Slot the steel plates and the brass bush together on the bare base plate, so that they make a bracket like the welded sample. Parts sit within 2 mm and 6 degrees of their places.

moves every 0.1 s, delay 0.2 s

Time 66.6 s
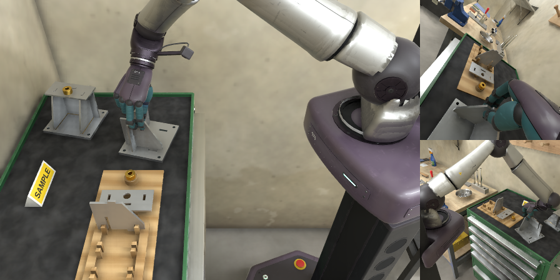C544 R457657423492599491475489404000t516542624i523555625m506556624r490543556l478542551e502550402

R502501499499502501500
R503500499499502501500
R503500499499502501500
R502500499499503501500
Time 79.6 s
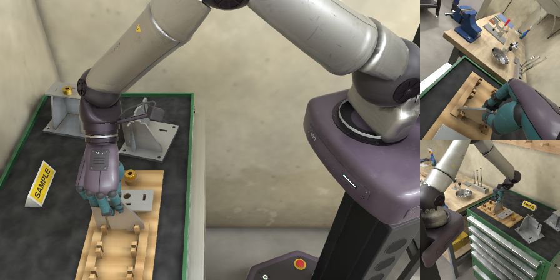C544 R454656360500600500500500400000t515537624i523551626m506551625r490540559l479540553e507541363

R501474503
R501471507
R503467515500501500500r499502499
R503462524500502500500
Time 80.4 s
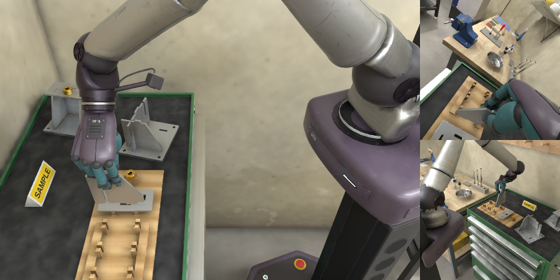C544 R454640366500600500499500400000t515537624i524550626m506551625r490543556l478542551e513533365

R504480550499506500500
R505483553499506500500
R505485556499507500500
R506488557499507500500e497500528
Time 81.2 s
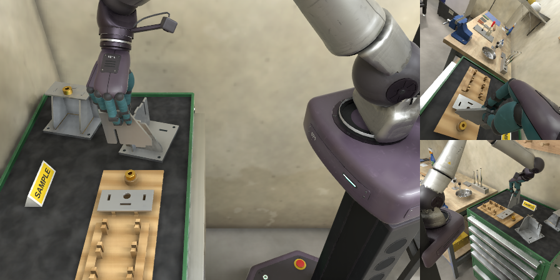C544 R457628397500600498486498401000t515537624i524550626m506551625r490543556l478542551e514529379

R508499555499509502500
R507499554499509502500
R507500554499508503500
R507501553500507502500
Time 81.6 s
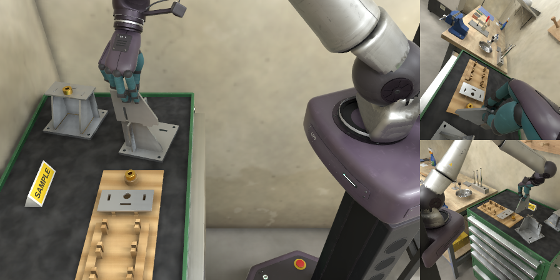C544 R459628414499600497477497403000t515537624i524550626m506551625r490543556l478542551e513531388

R508504550500505502500
R508508545
R507512536
R505513527
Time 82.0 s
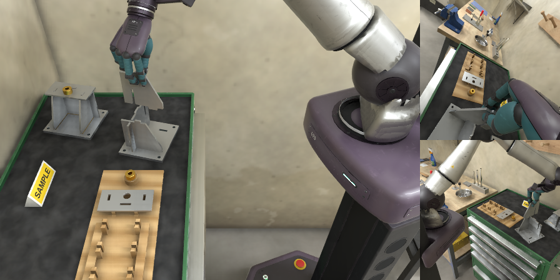C544 R461628432496600497469496405000t515537624i524550626m506551625r490543556l478542551e510536399

R504511517
R503506509
hold
hold
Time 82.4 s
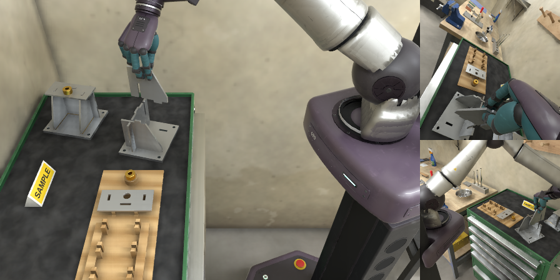C544 R462633441496600497469496405000t515537624i524550626m506551625r490543556l478542551e509540404

hold
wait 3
R502498498
hold
hold
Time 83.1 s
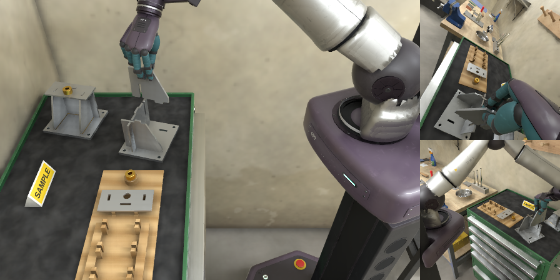C544 R462633442496600497469496405000t515537624i524550626m506551625r490543556l478542551e509540405

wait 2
R502500499499499500500
R503502499
R504503498498498500500
R504503498
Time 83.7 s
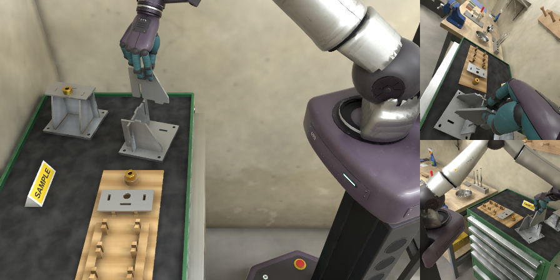C544 R462633441496600497469496405000t515537624i524550626m506551625r490543556l478542551e509540404

R503502498
R502502499
hold
hold
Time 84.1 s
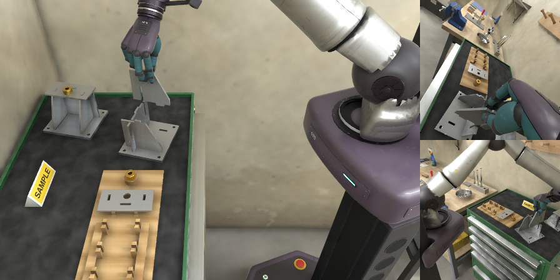C544 R463635441496600495470494405000t515537624i524550626m506551625r490543556l478542551e508541405

hold
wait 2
R502499500t508537480
R502500500
R502501500
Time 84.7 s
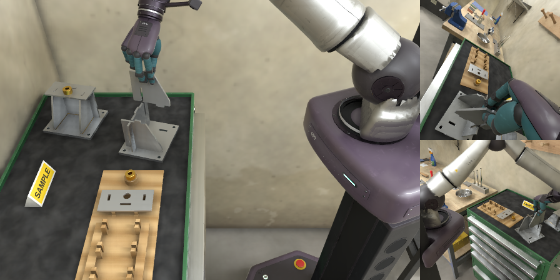C544 R463635441496600495470494405000t515537624i524550626m506551625r490543556l478542551e508542405

R501502500
R501502500
R501503500
R501503499
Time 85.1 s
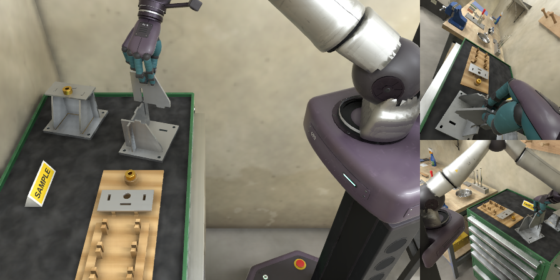C544 R463636441496600495470494405000t516537624i524550626m506551625r490543556l478542551e508542406

R501502499
hold
hold
hold
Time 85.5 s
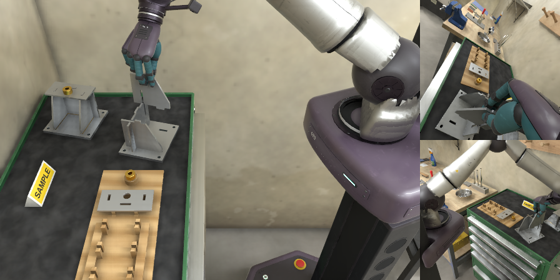C544 R463637441496600495470494405000t516537624i524550626m506551625r490543556l478542551e507543406

R502500500
R502502500
R502506500
R502508499
R502511499
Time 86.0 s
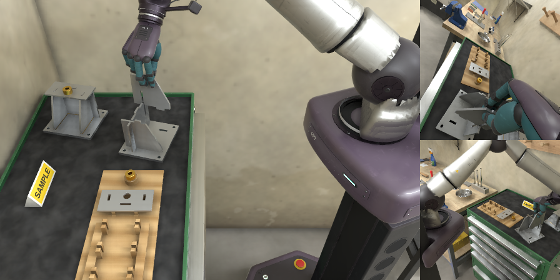C544 R463638441496600495471494405000t516537624i524550626m506551625r490543556l478542551e507543406

R501512499
R501513499
R501512499
R502511499
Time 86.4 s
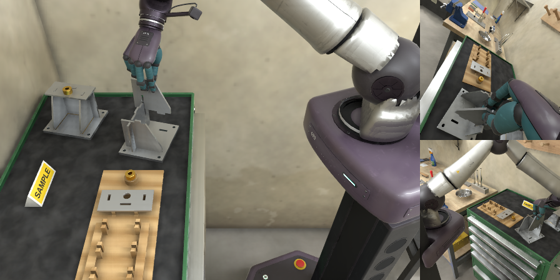C544 R463642441496600495470494405000t516537624i524550626m506551625r490543556l478542551e506545407

R502508500
R502505500
hold
hold
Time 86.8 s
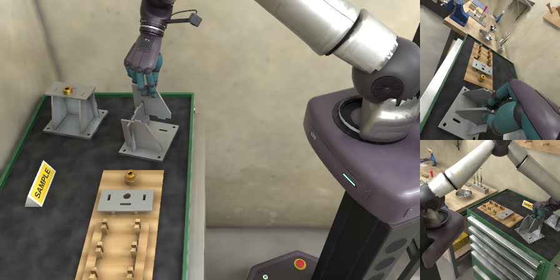C544 R463646441496600495471494405000t516537624i524550626m506551625r490543556l478542551e505547408

hold
hold
R501499499500499500500
R501499498500498500500
hold
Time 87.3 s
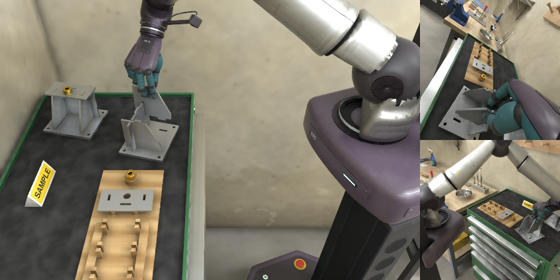C544 R463647441496600495471494405000t516537624i524550626m506551625r490543556l478542551e505548408

R501500499
R501500499
R501501499
R501501499
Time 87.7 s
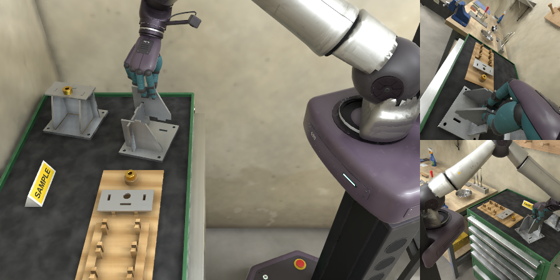C544 R463647441496600495472494404000t516537624i524550626m506551625r490543556l478542551e505548408

R501502499
R502502500
R502501500
Ri493479489m498484491
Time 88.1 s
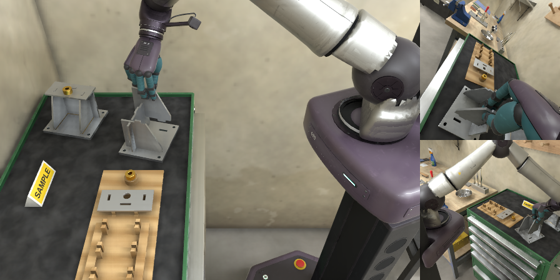C544 R463648441496600495472494404000t516537624i524550626m506551625r490543556l478542551e504549408

hold
R501499499
hold
hold
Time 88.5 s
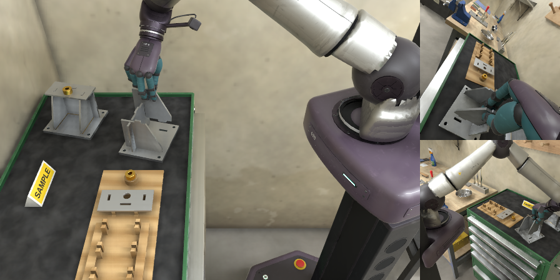C544 R463648441496600495472494404000t516537624i525550626m506551625r490543556l478542551e504549408

R502500499
R502502500500500501500
R502504500
R502506500
R502507500
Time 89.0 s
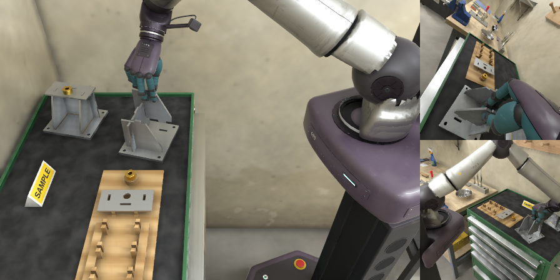C544 R463649441496600495472494404000t516537624i525550626m506551625r490543556l478542551e504549408

R502508500
R501509500
R501509499
R501508499
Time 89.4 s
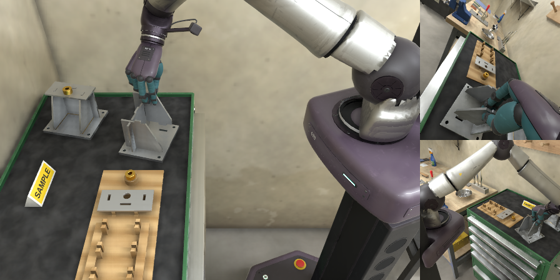C544 R463652441495600495472493404000t516537624i525550626m506551625r490543556l478542551e503551409

R501507499
R501506500
R501505500
hold
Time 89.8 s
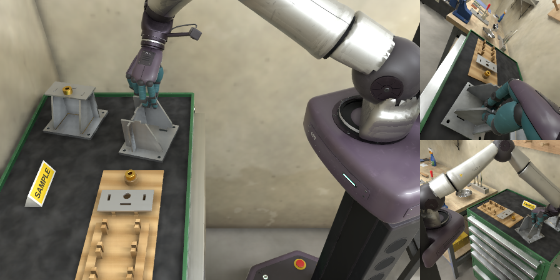C544 R463655441495600495472493404000t516537624i525550626m506551625r490543556l478542551e503553410

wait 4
R501498499
hold
R501499498
hold
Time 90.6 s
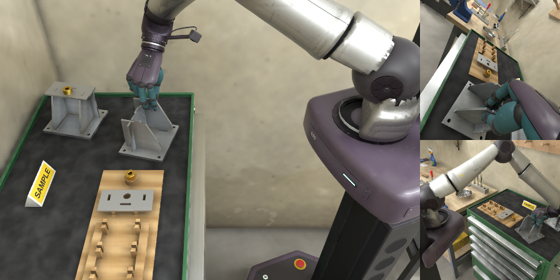C544 R463656441495600495472493404000t516537624i525550626m507551625r490543556l478542551e502554410

R502500499
R502501499
R502501499
hold
